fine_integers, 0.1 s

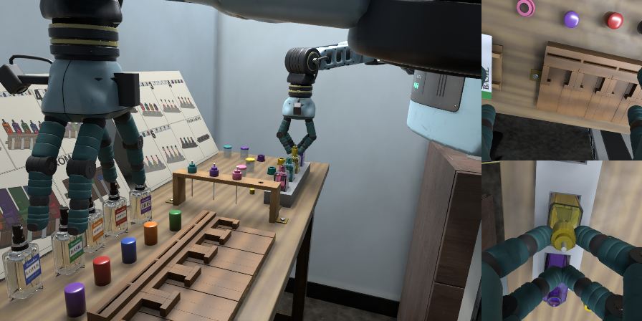R 313 -313 89, 0 0 -100, 100 -8 0, 13, tips 19 -13 131, 19 16 131, -19 5 130, -19 -6 130. L 539 284 165, 0 0 -100, 0 -100 0, 112, tips 19 66 131, 19 -66 131, -19 -66 131, -19 66 131. Base. Camera 349 613 301, 11 -96 -27, -99 -13 4
31311,-31273,8858,-23069,-21317,59,1280,1897,-1312,13070,1857,1589,13081,-1857,518,12997,-1857,-560,12992,53850,28393,16481,-31403,-10,30,11170,1857,6611,13104,1857,-6611,13102,-1857,-6611,13103,-1857,6614,13101,0,0,0

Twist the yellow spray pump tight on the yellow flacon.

30691,-31220,8806,-26107,-17438,68,0,1897,-103,12585,1857,-327,12281,-1857,-1086,12150,-1857,1048,12141,53852,28386,16480,-31410,-8,25,11170,1857,6611,13104,1857,-6611,13102,-1857,-6611,13103,-1857,6615,13101,-1,11,0
